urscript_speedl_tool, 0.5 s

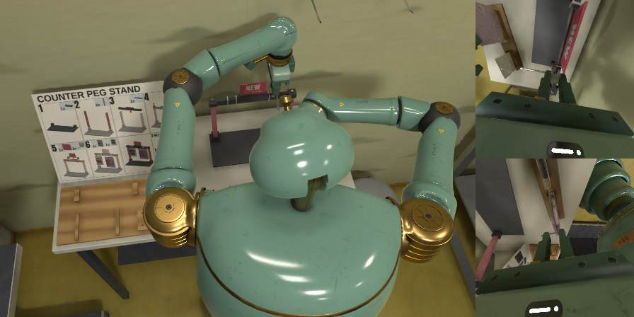R 122 1058 616, -32 93 -18, 46 -1 -89, 18. L 105 981 819, -1 100 -1, -13 0 99, 16. Base. Camera 1232, 0 86 51, 100 0 0

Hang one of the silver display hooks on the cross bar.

speedl(in_tool([0.000, 0.000, 0.000, 0.00, 0.00, 0.00]), a=5) # right
rq_move(214) # right
speedl(in_tool([0.001, 0.004, 0.000, 0.00, 0.00, 0.00]), a=5) # left
rq_move(255) # left
set_base([0.000, 0.000, 0.000])
